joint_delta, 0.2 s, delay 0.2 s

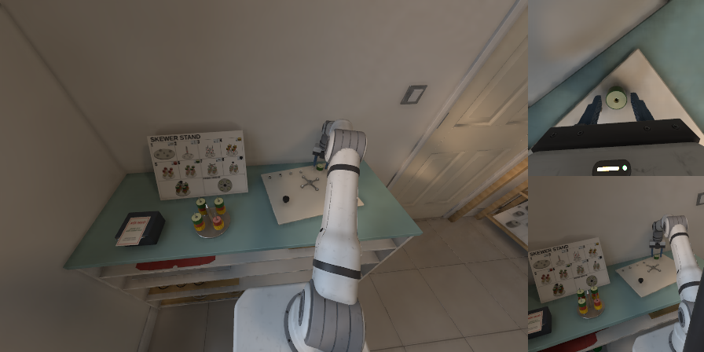R joints 20 58 58 0 65 9, 728 -238 38, 0 0 -100, -48 -88 0, 53. Torso joints 455. Base. Camera 7 143 671, 72 -6 -69, -9 -100 0

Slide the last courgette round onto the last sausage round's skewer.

R500503502500495500500 B500500500
